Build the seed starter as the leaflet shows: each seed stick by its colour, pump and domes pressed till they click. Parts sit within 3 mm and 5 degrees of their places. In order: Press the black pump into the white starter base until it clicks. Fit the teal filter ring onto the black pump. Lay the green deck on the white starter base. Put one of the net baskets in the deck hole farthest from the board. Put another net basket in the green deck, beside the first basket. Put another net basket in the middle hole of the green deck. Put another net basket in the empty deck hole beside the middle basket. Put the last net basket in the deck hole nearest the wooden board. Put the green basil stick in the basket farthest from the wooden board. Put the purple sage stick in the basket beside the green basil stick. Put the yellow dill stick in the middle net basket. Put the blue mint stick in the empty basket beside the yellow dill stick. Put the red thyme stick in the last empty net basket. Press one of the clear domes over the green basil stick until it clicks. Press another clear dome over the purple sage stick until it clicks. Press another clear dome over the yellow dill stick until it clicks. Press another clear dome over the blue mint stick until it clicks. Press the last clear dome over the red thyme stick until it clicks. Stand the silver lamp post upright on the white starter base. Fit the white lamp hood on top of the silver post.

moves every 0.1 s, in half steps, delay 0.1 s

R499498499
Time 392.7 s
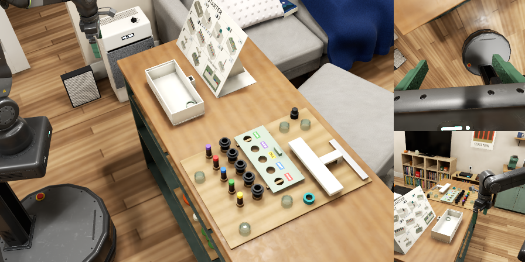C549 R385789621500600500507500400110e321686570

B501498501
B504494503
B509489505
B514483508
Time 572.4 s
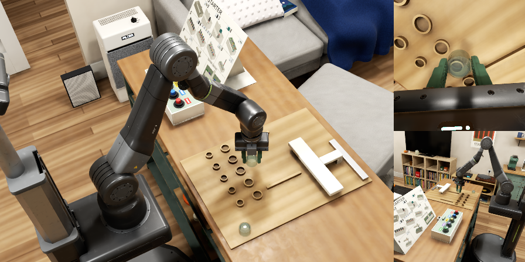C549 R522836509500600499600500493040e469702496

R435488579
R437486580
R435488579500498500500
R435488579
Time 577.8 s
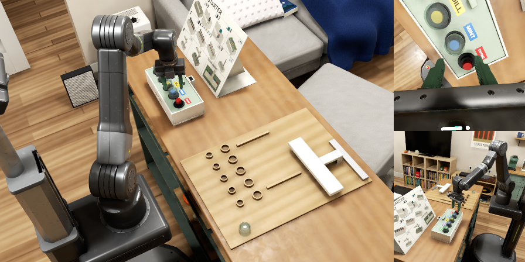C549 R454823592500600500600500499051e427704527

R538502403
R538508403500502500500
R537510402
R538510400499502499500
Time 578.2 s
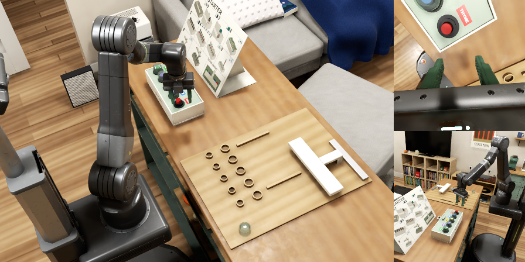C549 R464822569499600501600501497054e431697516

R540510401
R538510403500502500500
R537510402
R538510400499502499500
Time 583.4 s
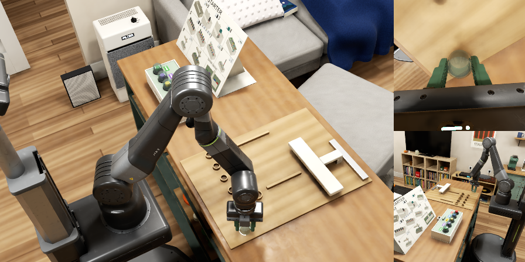C549 R513848448500600500600500490039e482704464

R469450571
R464466586500498500500
R460480593
R460486596
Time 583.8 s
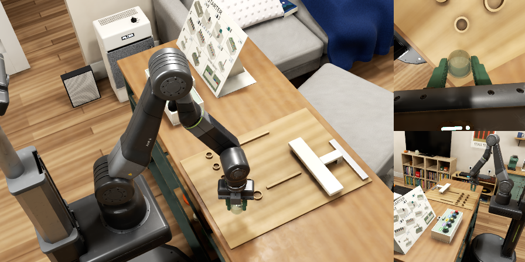C549 R506839464500600499600500491039e470697472

R460488596503498500500
R459488594
R459486594501498501500
R460486596
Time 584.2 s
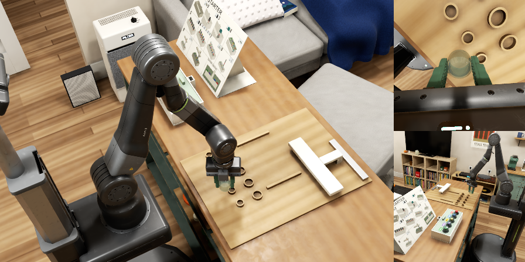C549 R498836485500600500600500492039e461693483

R460488596500498500500
R460488596
R460488596503498500500
R462488594
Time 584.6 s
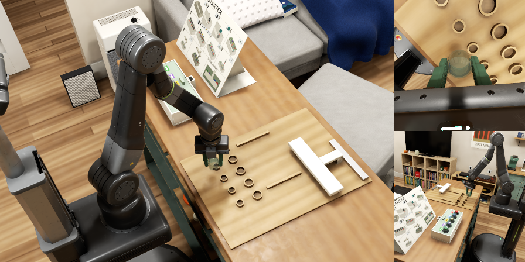C549 R489833507501600499600499493039e451692492

R463486596501498501500
R462486597
R460488596501498501500
R462488594501498501500
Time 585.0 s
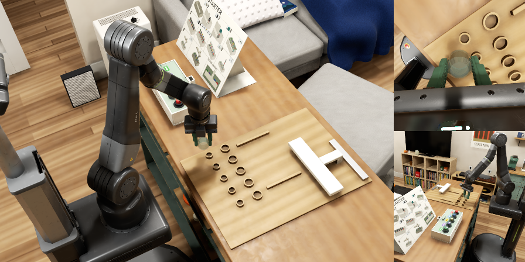C549 R481830528500600499600500495039e443692500

R462488594501498501500
R462488597501498501500
R463488596
R462486594501498501500
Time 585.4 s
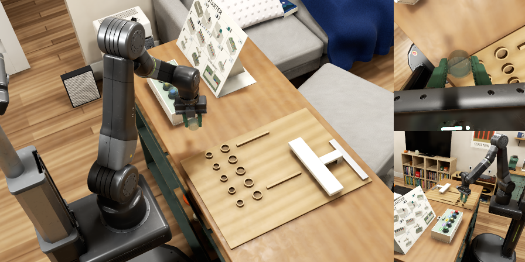C549 R472828549500600499600500496039e437694507

R460486593
R460486593500498500500
R461490591
R463492590501498501500
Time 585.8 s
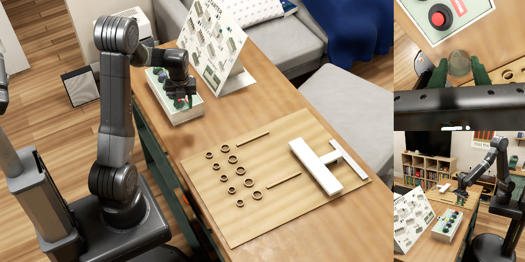C549 R464825570500600499600500497039e432697516

R470500573
R480510546
R490512523
R496506507
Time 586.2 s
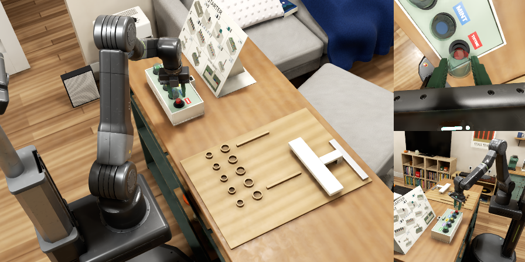C549 R458826584500600499600500498039e429702524

hold
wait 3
R501498496
R502498494
hold
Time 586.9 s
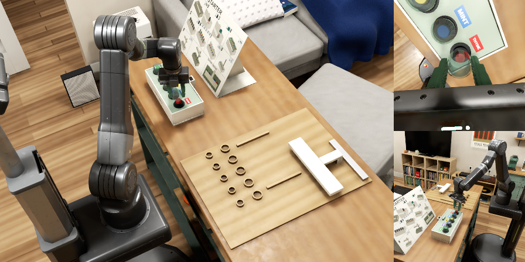C549 R458827585499600500600501498039e429703525

hold
hold
R500514497
R500528497
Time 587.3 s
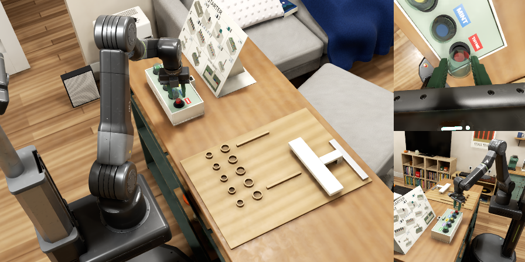C549 R458827585499600500600500498039e429703525

R501528499
R501518499
R500514497
R498516496
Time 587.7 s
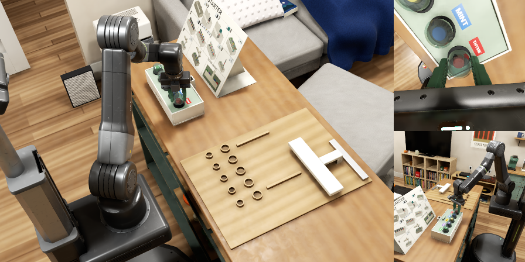C549 R458833585499600500600501498039e430705528

R499516499
R499514499
R500508497
hold
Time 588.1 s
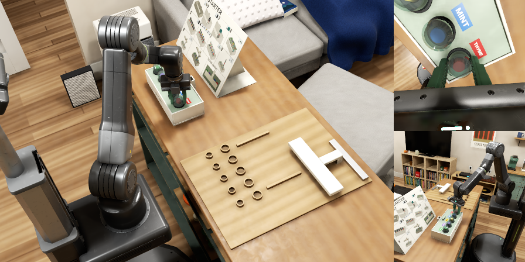C549 R458835585500600500600500498039e430707530

hold
R501500499
hold
hold
R500500497
R500498497
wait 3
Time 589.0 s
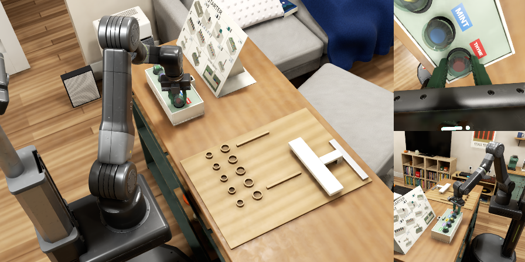C549 R458835585499600500600501498039e430707530

hold
R500498497500500500515
R500498497500500500511
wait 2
R499478499
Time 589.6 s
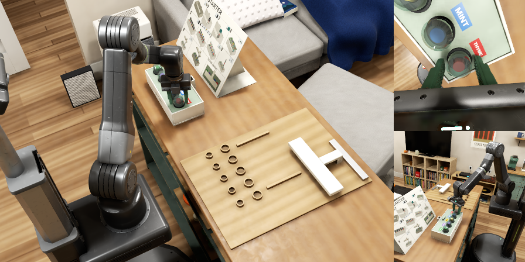C549 R459835585499600500600501498050e430707530

R499442499
R518426489499496499500
R550442474493492499500
R577470467487488499494
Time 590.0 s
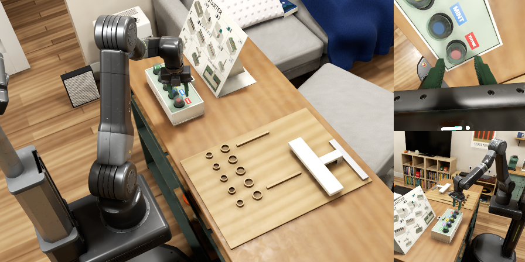C549 R461824583500600498600500500050e430702525

R593494462482486500500
R598508459480486498500
R598514459483486498500
R598514459484486497500
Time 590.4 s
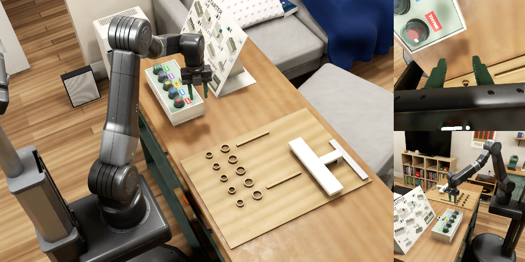C549 R482823575501599485599501511044e439705525

R600514457483486495500
R600514460483486495500
R600514460483486495500
R598512459483486495500
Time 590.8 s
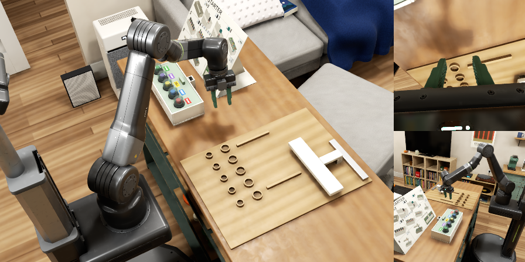C549 R504826567505596473598501521044e451711528

R598512459484486494500
R600512460484486494500
R601512459483486493500
R600514460484486491500
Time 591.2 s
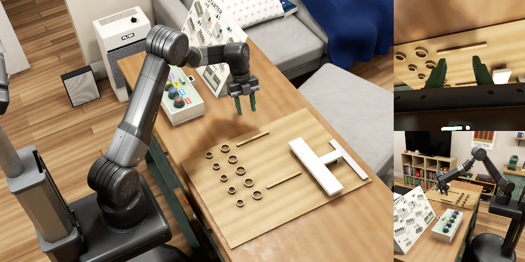C549 R524829559511592463595501530044e463720530

R600512460484486491500
R601512462484486491500
R601512462485486492500
R600512460485484492500
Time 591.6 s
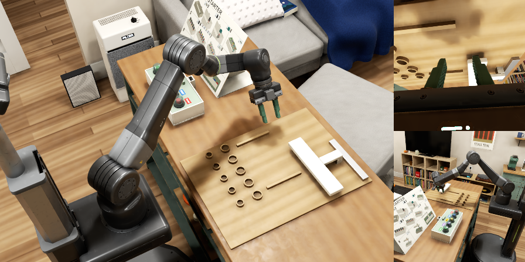C549 R549833549521585452591501541044e475730530

R600512460485484490500
R601512462485486490500
R603510463485486490500
R603510463485484490500
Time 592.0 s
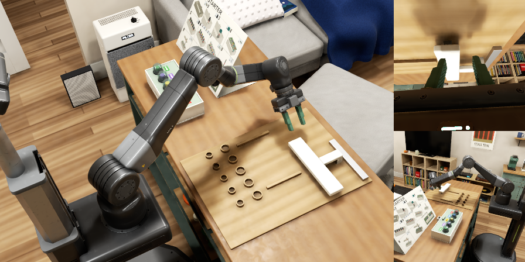C549 R572835541531578446586501550044e486742529

R600512463487484488500
R599514464487486488500
R599516467487486488500
R581520473489488488500
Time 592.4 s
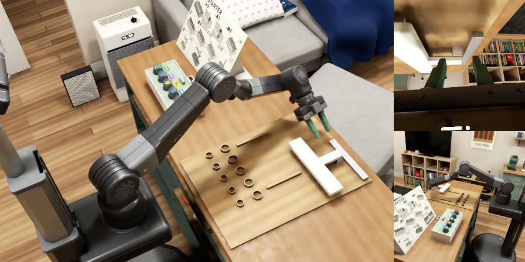C549 R594839533542569441581501559044e496757526

R551522481494490492500
R525516490
hold
R501500501
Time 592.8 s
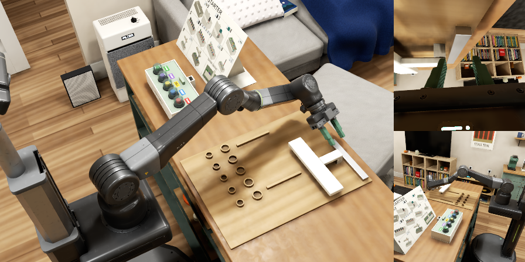C549 R604843529548565441577500564044e502769524

hold
hold
R499510499499498499500
R500520500
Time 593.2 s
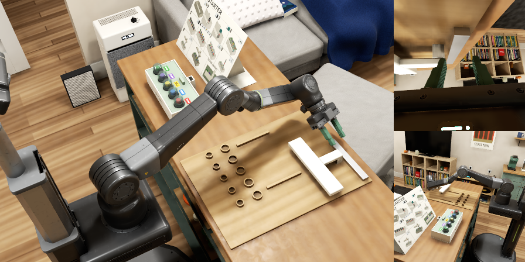C549 R604843529548565441577500564044e502769524

R499530501
R497532500
R497528497
R499516499
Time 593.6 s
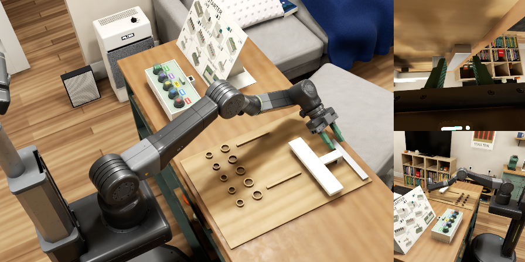C549 R604850530549564441577500564044e503774524

R499508499
hold
hold
R499498499500500500460
R499498499500500500460
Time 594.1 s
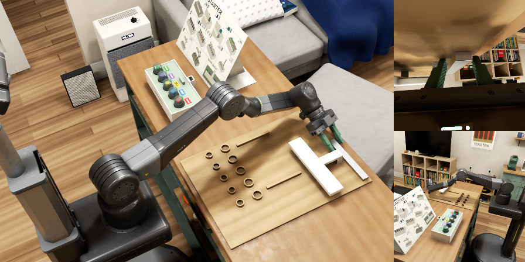C549 R604852530549564441577500564044e503776524

R499498499501500499460
hold
R497496497500500500500
R497498497500500500470
